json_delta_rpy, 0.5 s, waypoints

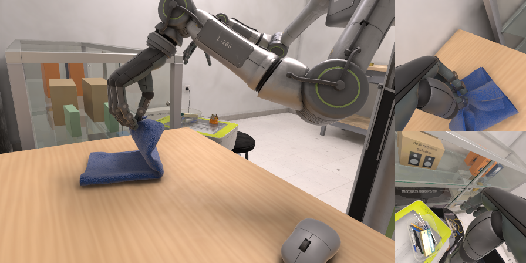R 688 -495 478, 0 0 -100, 100 0 0, 114, tips 18 -13 147, 25 124 148, 5 125 149, -15 125 145, -33 123 122. L 626 423 403, -8 -4 -100, -88 -47 9, 0, tips 21 -52 146, 28 -70 150, 5 -65 148, -15 -61 145, -33 -63 130. Camera 371 958 577, 19 -93 -32, -98 -22 5

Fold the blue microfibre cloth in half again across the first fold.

{"right": {"position": {"x": -0.3, "y": -0.8, "z": -0.2}}, "left": {"position": {"x": 55.2, "y": 28.7, "z": -59.4}, "rotation": {"roll": -7.7, "pitch": 13.6, "yaw": -0.9}, "thumb": {"thumb_x": 1.5, "thumb_y": -29.1, "thumb_z": -15.1}, "index": {"index_x": -3.6, "index_y": 22.6, "index_z": -9.3}, "middle": {"middle_x": 0.4, "middle_y": 7.3, "middle_z": -3.9}, "ring": {"ring_x": 0.0, "ring_y": -0.6, "ring_z": 0.0}, "little": {"little_x": 0.1, "little_y": 0.0, "little_z": 0.0}}}
